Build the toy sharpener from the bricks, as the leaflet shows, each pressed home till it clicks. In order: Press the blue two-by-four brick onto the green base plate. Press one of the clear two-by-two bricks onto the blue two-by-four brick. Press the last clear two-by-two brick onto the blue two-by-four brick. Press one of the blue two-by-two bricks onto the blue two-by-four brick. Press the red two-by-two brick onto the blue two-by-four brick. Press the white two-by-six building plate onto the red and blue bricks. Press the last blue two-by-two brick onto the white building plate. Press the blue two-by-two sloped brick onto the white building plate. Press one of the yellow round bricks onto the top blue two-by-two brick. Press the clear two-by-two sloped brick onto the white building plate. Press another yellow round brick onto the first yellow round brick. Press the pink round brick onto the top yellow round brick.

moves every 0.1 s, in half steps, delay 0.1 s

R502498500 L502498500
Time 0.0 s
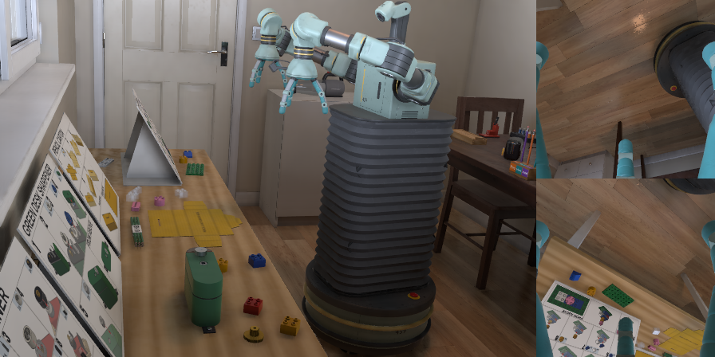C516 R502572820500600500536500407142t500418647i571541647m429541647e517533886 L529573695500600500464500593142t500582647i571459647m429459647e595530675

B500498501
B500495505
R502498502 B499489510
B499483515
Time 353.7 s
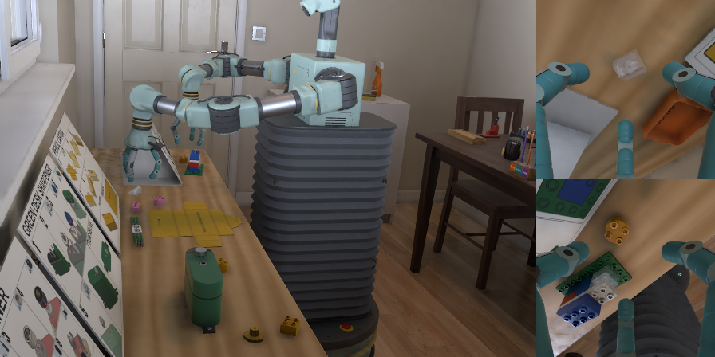C516 R434627783500600500589500545075t500454647i539523646m461523646e461560848 L407633685492600501482500402076t500546647i540477647m460477646e477575655

hold
hold
Rt500503500i492495501m508495501
Ri495497502m505497502
Ri495497502m505497502
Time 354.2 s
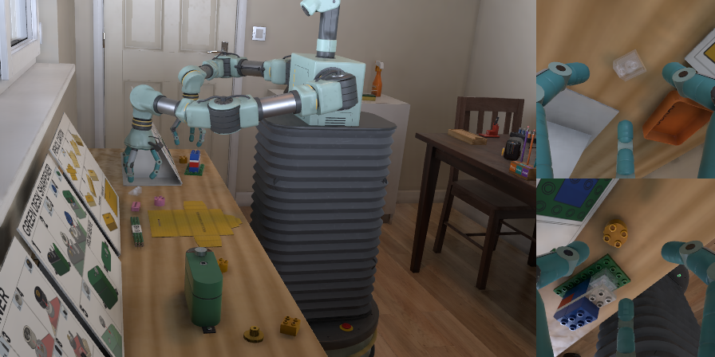C516 R434627784500600500589500546073t500455647i538522647m462522647e461561848 L407633685492600501482500402076t500546647i540477647m460477646e477575655

Ri495497502m505497502
Ri495497502m505497502
Ri495497502m505497502
Ri493496501m507496501
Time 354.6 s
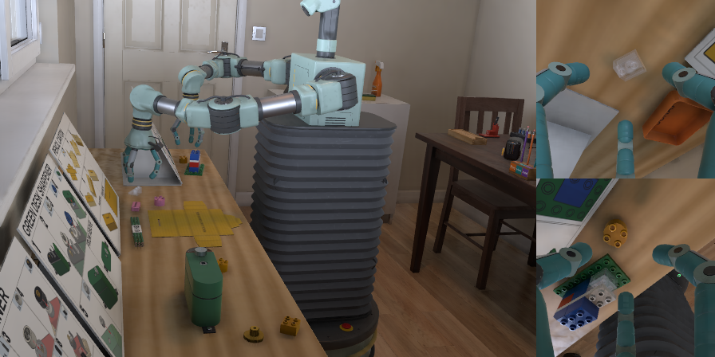C516 R434627784500600500589500546061t500457647i532518649m469519649e461561848 L407633685492600501482500402076t500546647i540477647m460477646e477575655

Ri492495500m508495500
Ri491495499m509494499
Ri491494498m509494498
Ri491495498m509494498
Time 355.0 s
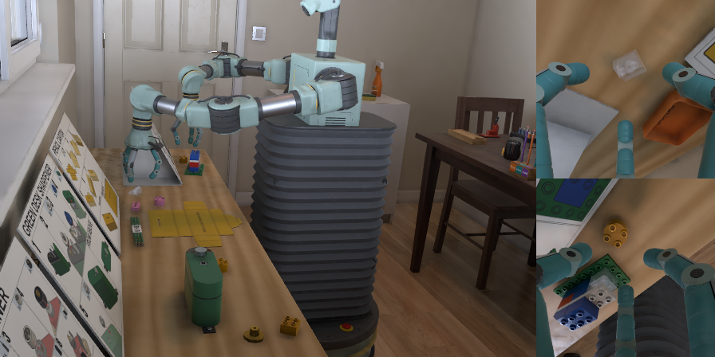C516 R434627784500600500589500546048t500457647i523513650m477513650e461561848 L407633685492600501482500402076t500546647i540477647m460477646e477575655

Ri491495498m509495498
Ri491495498m509495498
hold
R502500500
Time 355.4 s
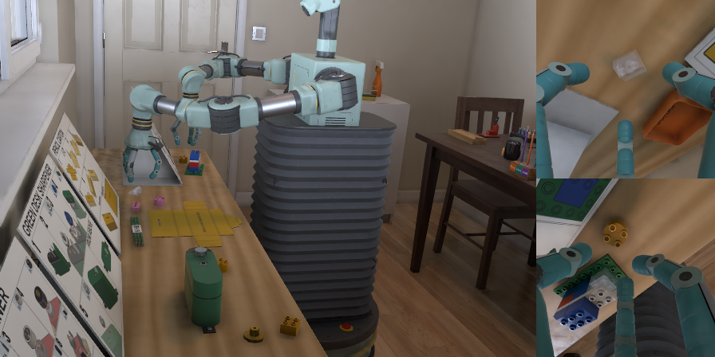C516 R434627784500600500589500546032t500457647i512507648m488507648e461561848 L407633685492600501482500402076t500546647i540477647m460477646e477575655

R500504500
R500510502
R500518502
R499524504
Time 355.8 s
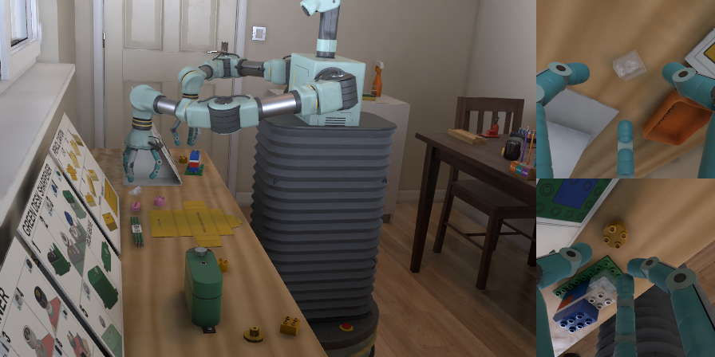C516 R434628784500600500589500546026t500457647i509505647m491505647e461561848 L407633685492600501482500402076t500546647i540477647m460477646e477575655

R499530506
R499536506
R499538504
R498536502
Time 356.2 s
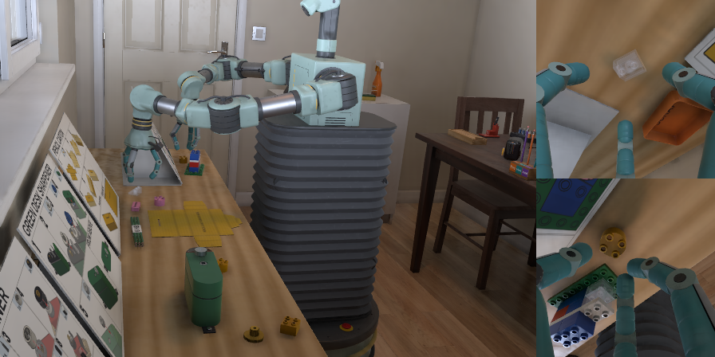C516 R433633785501600500589499546026t500457647i509505647m491505647e462564848 L407633685492600501482500402076t500546647i540477647m460477646e477575655

R500532500
R500524500
R500518500
R500510498
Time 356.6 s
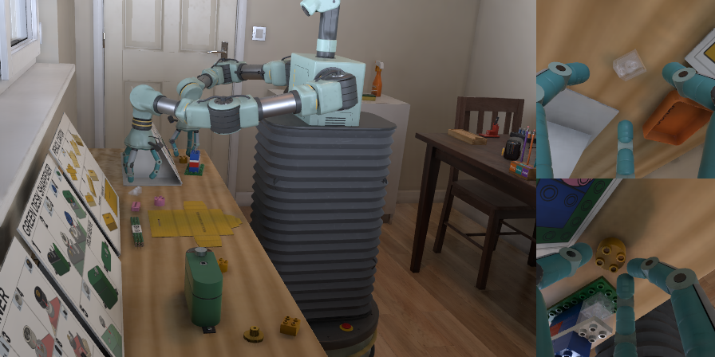C516 R433640785501600500589499546026t500457647i509505647m491505647e462567848 L407633685492600501482500402076t500546647i540477647m460477646e477575655

R500504498
hold
hold
hold
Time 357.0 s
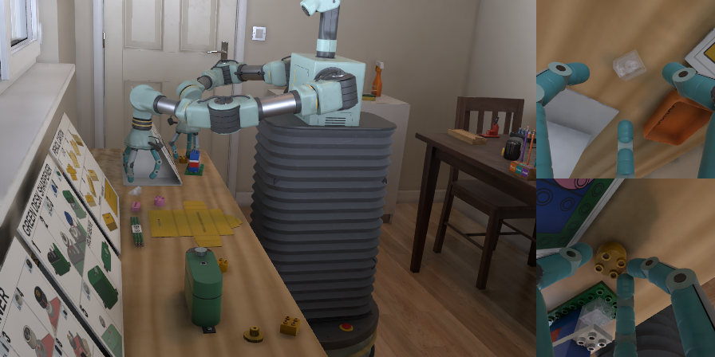C516 R432641785500600500589500546026t500457647i509505647m491505647e462568848 L407633685492600501482500402076t500546647i540477647m460477646e477575655

R502498498
R503500496
R505504495
R505508495
R505510497
R504510499
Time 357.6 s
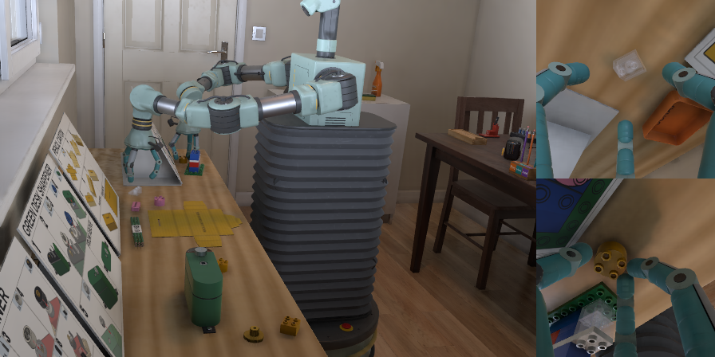C516 R433643785500600500589500546026t500457647i509505647m491505647e461568847 L407633685492600501482500402076t500546647i540477647m460477646e477575655

R504506499
R504504499
hold
hold
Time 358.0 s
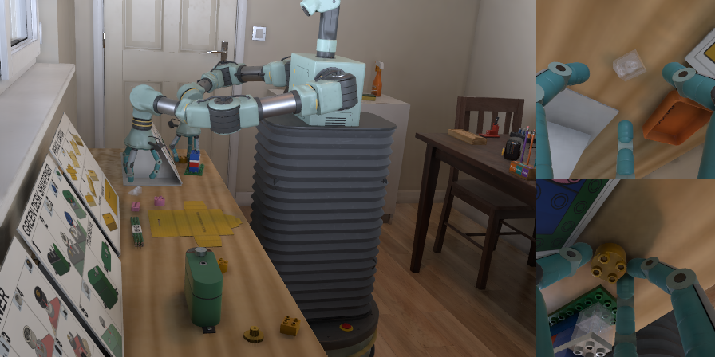C516 R433644785500600500589500546026t500457647i509505647m491505647e461569847 L407633685492600501482500402076t500546647i540477647m460477646e477575655

hold
Rt500509500
hold
hold
Rt500508499
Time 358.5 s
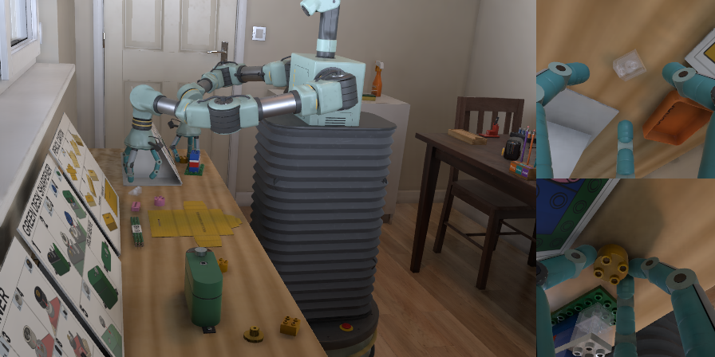C516 R433644785500600500589500546023t500462647i509506647m491505647e462570847 L407633685492600501482500402076t500546647i540477647m460477646e477575655

Rt500510499i499497499m501499499
Rt500512498i499495498
Rt500513497i498493497m501497498
Ri497491497m501495498
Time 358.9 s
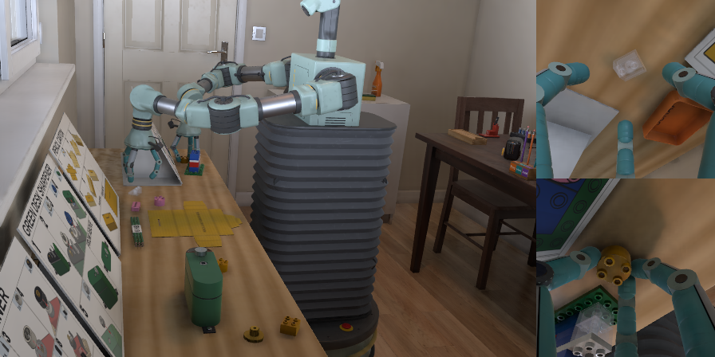C516 R433644785500600500589500546022t500466647i509508647m491507647e462570847 L407633685492600501482500402076t500546647i540477647m460477646e477575655

Rt500512496i497488496m501493498
hold
hold
Rt500507498i494495496m505496497
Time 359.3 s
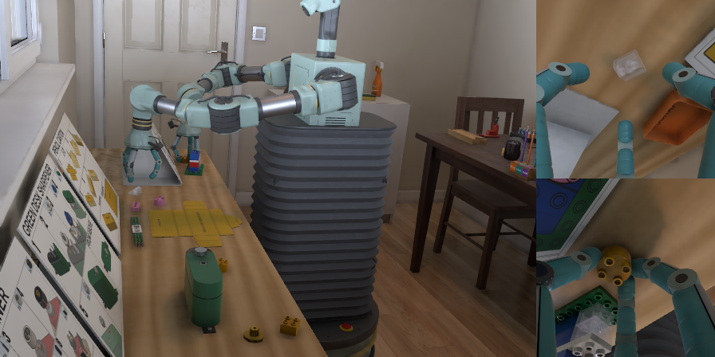C516 R433644785500600500589500546021t500466647i509507647m491506647e462570847 L407633685492600501482500402076t500546647i540477647m460477646e477575655

Rt500512496i488492492m511493493
Rt500517495i483489489m516490490
Ri485488490m515490490
Rm514490491
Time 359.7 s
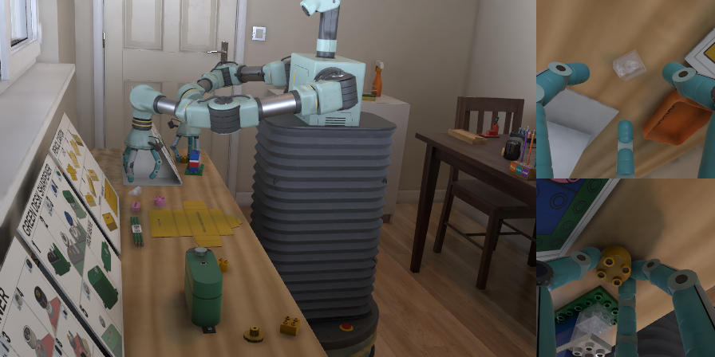C516 R433644785500600500589500546019t500466647i507507646m493506646e462570847 L407633685492600501482500402076t500546647i540477647m460477646e477575655

Ri487488491m513490491
R502496498
R502492498
R502488498
R502484498
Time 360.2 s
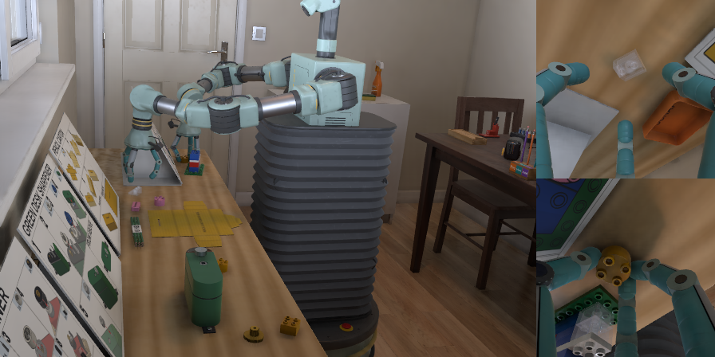C516 R433644785500600500589500546019t500466647i507507646m493506646e462570847 L407633685492600501482500402076t500546647i540477647m460477646e477575655

R502484498
hold
hold
hold
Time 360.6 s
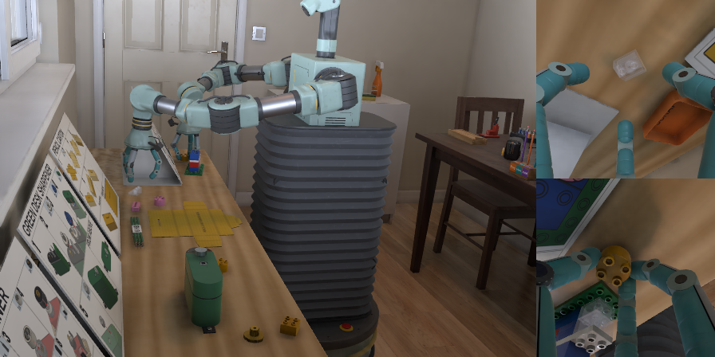C516 R433642785500600500589500546019t500466647i507507646m493506646e461569847 L407633685492600501482500402076t500546647i540477647m460477646e477575655

Ri487487491m513489491
hold
hold
R504490501
R506482503
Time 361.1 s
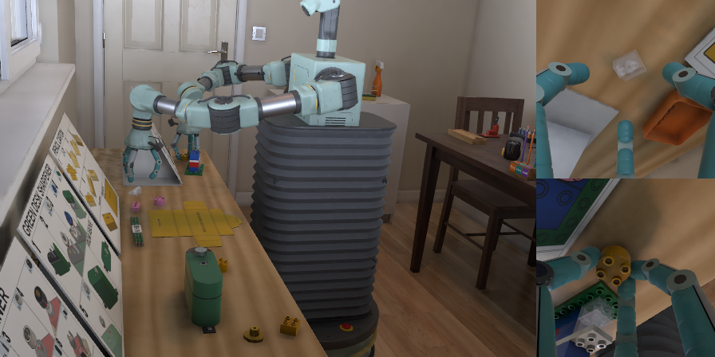C516 R433642785500600500589500546019t500466647i507507646m493505646e461568847 L407633685492600501482500402076t500546647i540477647m460477646e477575655

R506468509
R505460515500502500500t500517494i488487490m512489491
R505454527500508500500
R504454542500512500500
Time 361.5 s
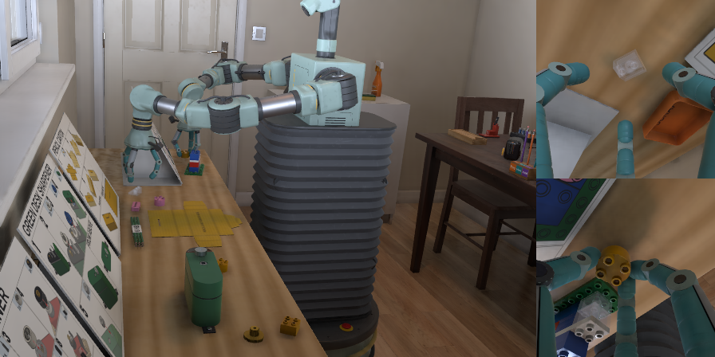C516 R434638786500600500589500546019t500465647i507506646m493505646e462566849 L407633685492600501482500402076t500546647i540477647m460477646e477575655

R501460555500518500500
R499468565500522500500i489487491
R501474569500524498500
R501476569502524500500
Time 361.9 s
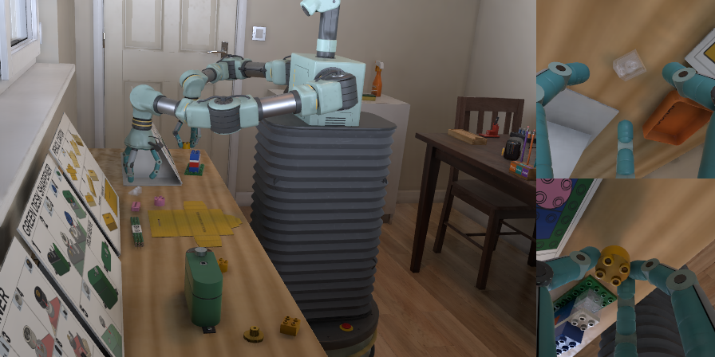C516 R434632794500600500593500537019t500465647i507506646m493505646e468563855 L407633685492600501482500402076t500546647i540477647m460477646e477575655

R500476561502522500500
R500478553502520500500
R500482541500516500500i490486491
R502486533500512500500
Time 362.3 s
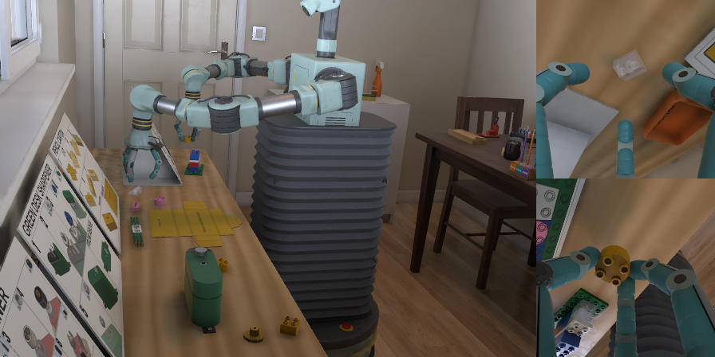C516 R433628805500600500597500525019t500465647i507506646m493505646e474561862 L407633685492600501482500402076t500546647i540477647m460477646e477575655

R504490519
Rt500518494m511489492
hold
hold
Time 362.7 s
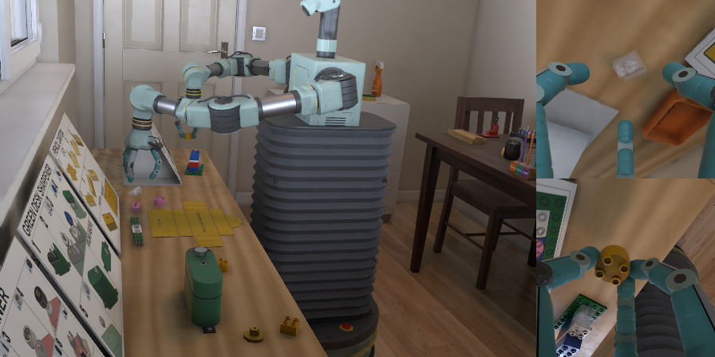C516 R433627810500600500598500520019t500465647i508505646m493505646e477560864 L407633685492600501482500402076t500546647i540477647m460477646e477575655

Li491505500m509506500
Li495503503m505503503
Li495503502m505503502
Li495503502m505503502
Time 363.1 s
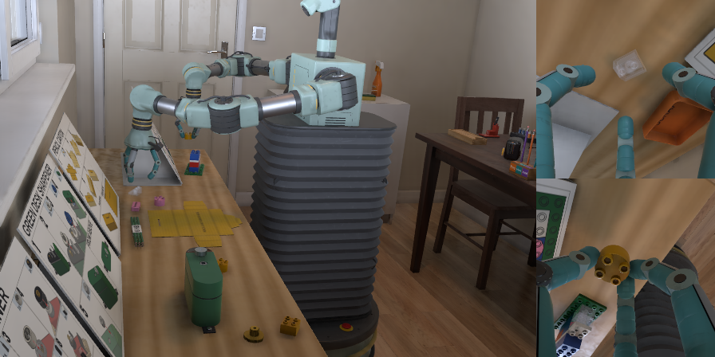C516 R433627810501600500598499520019t500465647i508505646m493504646e477560864 L407633685492600501482500402068t500546647i535480648m465480648e477575655

Li495503502m505503502
Li494504502m506503502
Ri490486492m510490492 Li493504501m507504501
Li491505499m509505499
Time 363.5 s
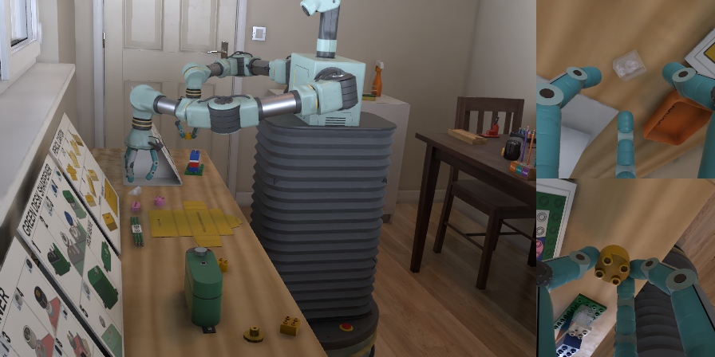C516 R433627810501600500598499520019t500465647i508505646m493504646e477560864 L407633685492600501482500402060t500546647i529483651m471483651e477575655

Li490506499m510506499
Li490506498m509506498
Li491506498m509506498
Li490506497m509505498
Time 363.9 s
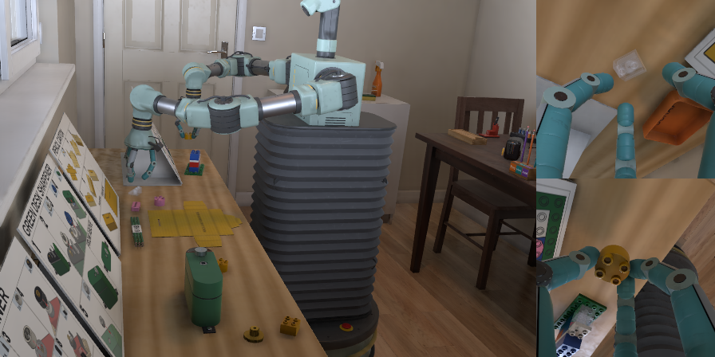C516 R433627810501600500598499520019t500465647i508505646m493504646e477560864 L407633685492600501482500402042t500546647i518490649m482490649e477575655

Lm508505498
Ri490486492m509490493
L502498500
L504502503500502500500
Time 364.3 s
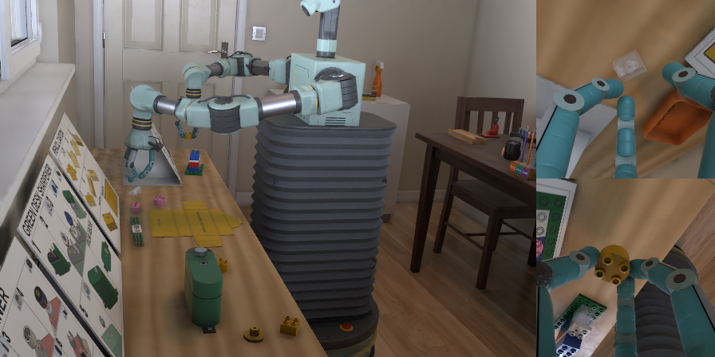C516 R433627810501600500598499520019t500465647i508505647m493504646e477560864 L407633685492600501482500402029t500546647i510495647m490495647e477575655

L503506505i499500500m501500500
L505512507
L503516507500502500500
L502522509
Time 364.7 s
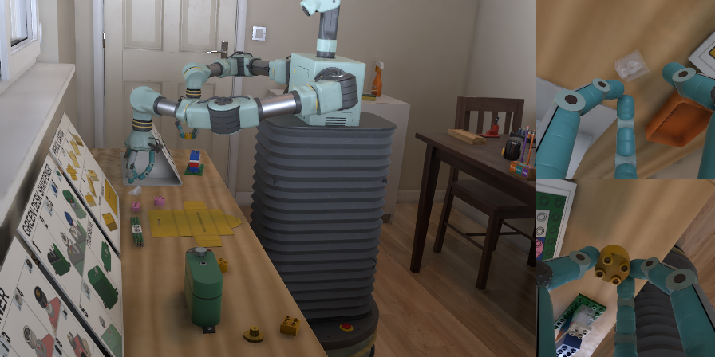C516 R433627810501600500598499520019t500465647i508505647m493504646e477560864 L407635686492600501481499402028t500546647i509495647m491495647e477576655

L503524507500502500500
L503524505
Rt500519494i491486492m508489494 L502518500
L502514498
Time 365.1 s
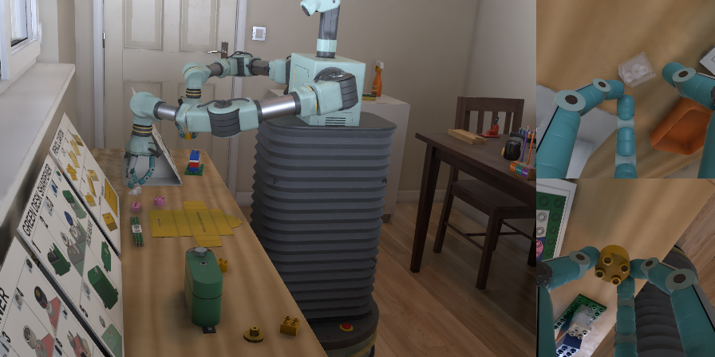C516 R433627810501600500598499520019t500465647i508505647m493504646e477560864 L407639687492600501480499402028t500546647i509495647m491495647e476578657

hold
hold
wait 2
L502500500
L502502500
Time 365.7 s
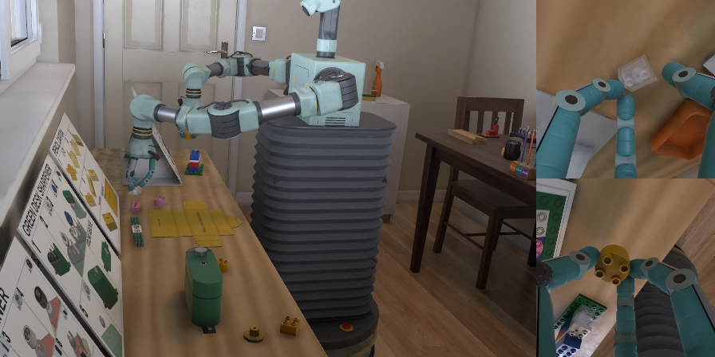C516 R433627810501600500598499520019t500465647i508505647m493504646e477560864 L407641687492600501480499402028t500546647i509495647m491495647e477579657

L504506501
L504510499
L504514499
L504516499
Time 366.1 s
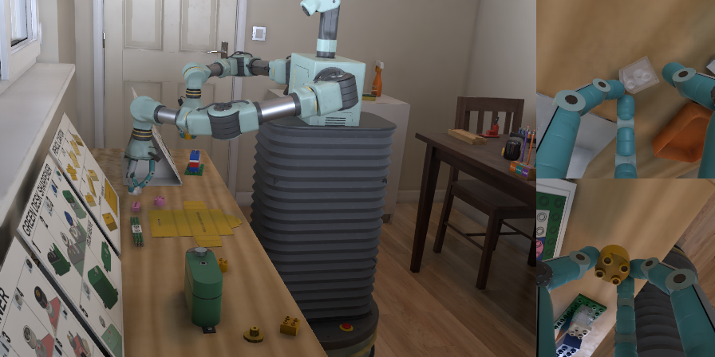C516 R433627810501600500598499520019t500465647i508505647m493504646e477560864 L407642687492600501480499402028t500546647i509495647m491495647e477580658

L504514501
L504510501
hold
hold
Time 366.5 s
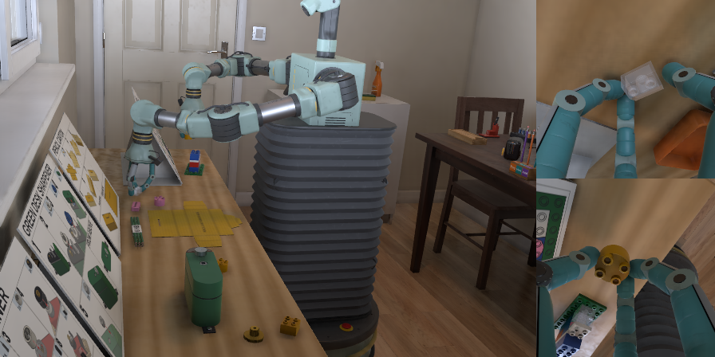C516 R433627810501600500598499520019t500465647i508505647m493504646e477560864 L407645687492600501480499402028t500546647i509495647m491495647e477582658

hold
Lt500488500
hold
hold
Lt500490499m500501499
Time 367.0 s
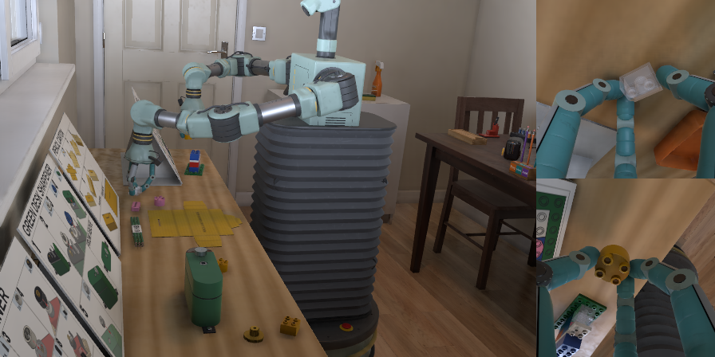C516 R433627810501600500598499520019t500465647i508505647m493504646e477560864 L407645687492600501480499402023t500539647i508495647m492494647e477582658

Lt500486498i501502500m500502499
Lt500483497i501503499m500504498
Lt500482496i501506499m500507498
Lt500482494i502509498m501510497
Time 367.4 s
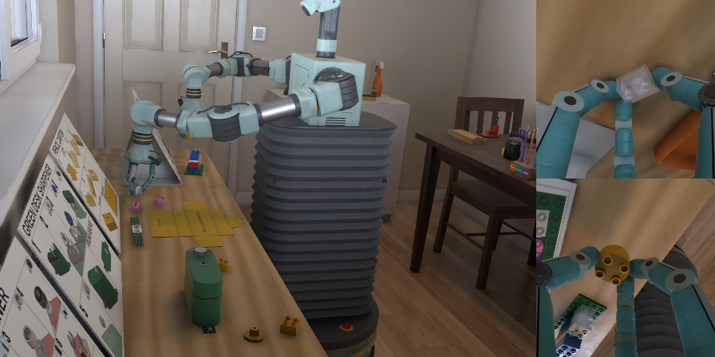C516 R433627810501600500598499520019t500465647i508505647m493504646e477560864 L407645687492600501480499402023t500535648i508492647m491492647e477582658

Rm507489493 Lt500484494i501511498m501513497
hold
hold
L502498498
hold
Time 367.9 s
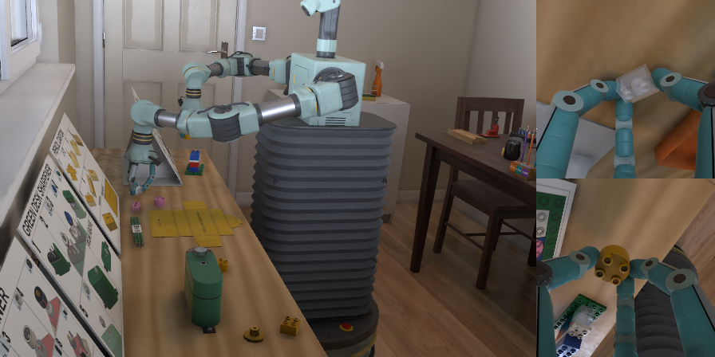C516 R433627810501600500598499520020t500465647i508505647m492504646e477560864 L407645687492600501480499402022t500535647i509493647m491493647e477582658

hold
Lt500498500i501502500m504505500
hold
Lt500498499m505505499
Lt500492498i494505497m505506496
Lt500486496i488508493m510509492
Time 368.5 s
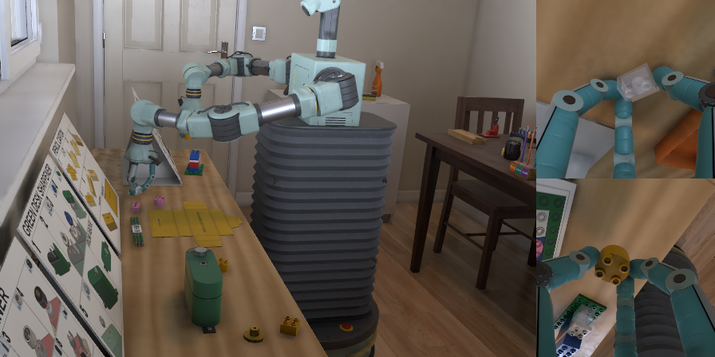C516 R433627810501600500598499520020t500465647i508505647m492504646e477560864 L407645687492600501480499402023t500537648i509493647m493493648e477582658

L502494498t500481494i484511489m514512488
L503490496
L503484496i487510491
Lm513512490
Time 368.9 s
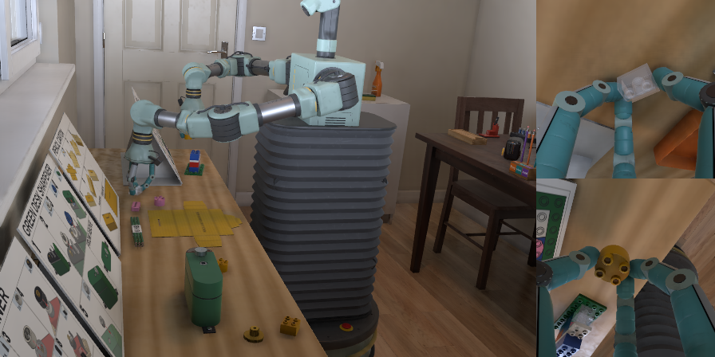C516 R433627810501600500598499520020t500465647i508505647m492504646e477560864 L407645687492600501480499402019t500536647i507494646m494494646e477582658

L502488498
hold
hold
hold
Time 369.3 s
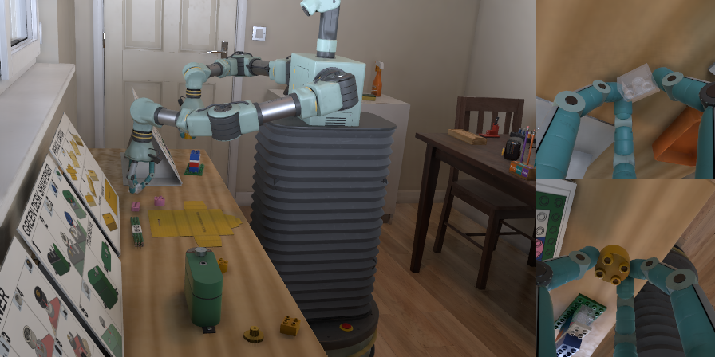C516 R433627810501600500598499520020t500465647i508505647m492504646e477560864 L407643687492600501480499402019t500536647i507494646m494494646e477581658

L505484497
L507468495i488510491m512513490
L511450494
L520438492
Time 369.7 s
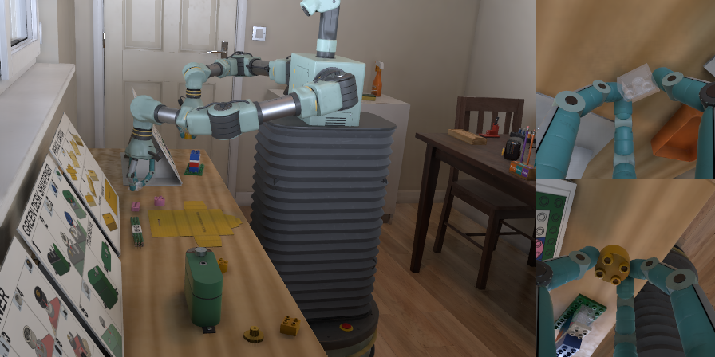C516 R433627810501600500598499520020t500465647i508505647m492504646e477560864 L407640687492600501480499402019t500536647i507494646m494494646e477580657

L540432483
L560436475502502500500
L581446469502506500500
L597456472500510500500
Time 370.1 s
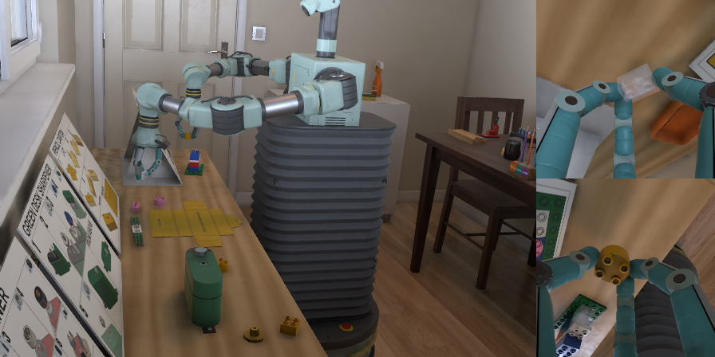C516 R433627810501600500598499520020t500465647i508505647m492504646e477560864 L414630684491600501479499402019t500536647i506494645m494494646e479575649

L605466484500520500500i489511492m511514490
L609474497500528498500
L608480509500538498500
L607484515498542498500
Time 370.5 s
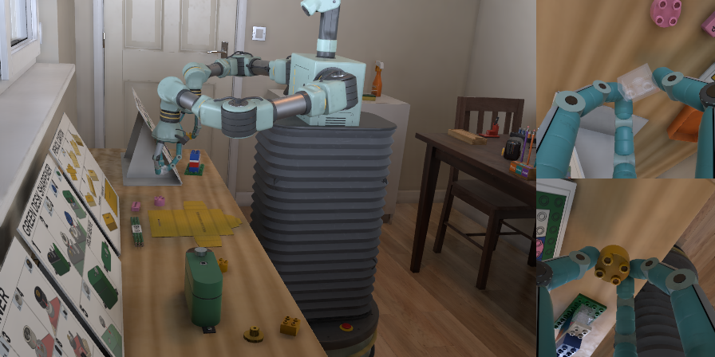C516 R433627810501600500598499520020t500465647i508505647m492504646e477560864 L431624682491600502468499405019t500536647i507495645m494494646e487573634

L597484525498544500500
L585486535500544500500
L567486552500544498500
L550488569500544498500
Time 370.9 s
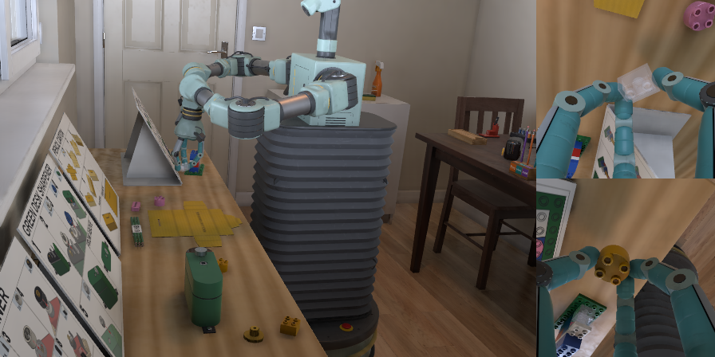C516 R433627810501600500598499520020t500465647i508505647m492504646e477560864 L446622687491600504445498416019t500536647i507495645m494494646e492572628

L537488583498544500500i490511492m510515491
L531488592498544500500
L527490593500544500500
L524490594500544500500
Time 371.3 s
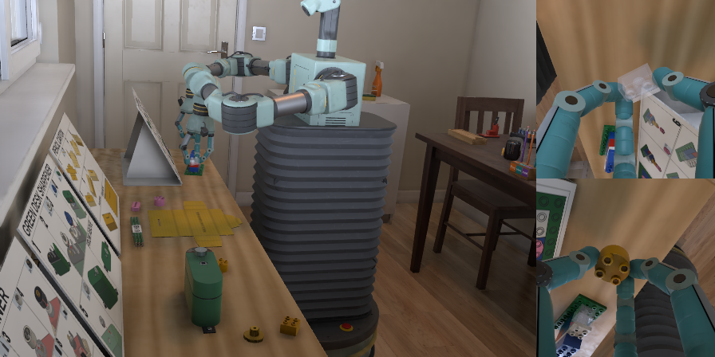C516 R433627810501600500598499520020t500465647i508505647m492504646e477560864 L452621701493600505426498433019t500537647i507495645m494495646e487570633

R502496498 L520494598500542500500
L515496603500540500500
L505500609500538500500
L496502613500536500500
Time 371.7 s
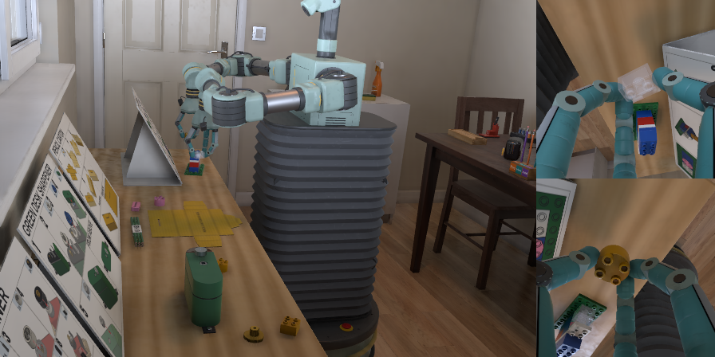C516 R433627810501600500598499520020t500465647i508505647m492504646e477560864 L455620717495600506412498453019t500537647i507495645m494495646e480569645

L488502616500534500500
L484502615502532500500i491511493m509515491
L484504613502532502500
L484506613502530502500
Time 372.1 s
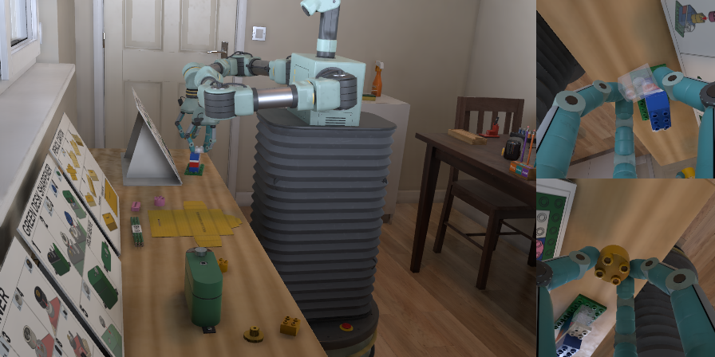C516 R433627810501600500598499520020t500465647i508505647m492504646e477560864 L452621737496600507404498471019t500537647i506495645m494495646e473568663

L482508613500528502500
L478510610500526502500
L479510598500520500500e495506607
Re494494497 L481508586502514502500
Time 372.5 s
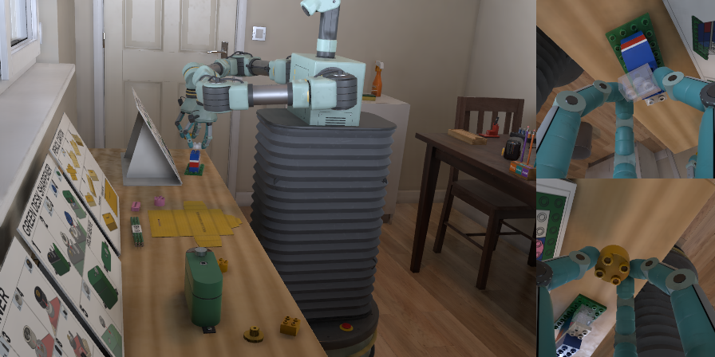C516 R433627810501600500598499520020t500465647i508505647m492504646e477560864 L449623756497600507401498487019t500537647i506495645m494495646e469566682

L489506567
L494504552t500481494i492510494m509515492
L498502532
L499500516500500500500
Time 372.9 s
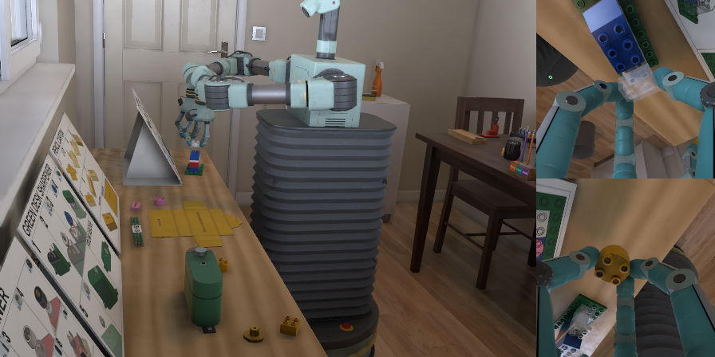C516 R433627810501600500598499520020t500465647i508505647m492504646e477559864 L446624767497600507400497492019t500537647i506495645m494495646e469567695

L501498504
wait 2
L504500499
Rt500519493m507490494 L504504499502500502500
L507508497502502502500
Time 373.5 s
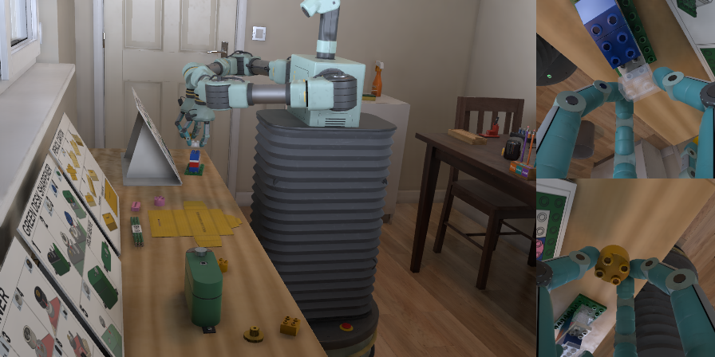C516 R433627810501600500598499520020t500465647i508505647m492504646e477559864 L446625769497600507400498492019t500537647i506495646m494495647e470567697

L507510497i493511494m508515492
L507514497502502500500
L505518497502502500500
L505520497
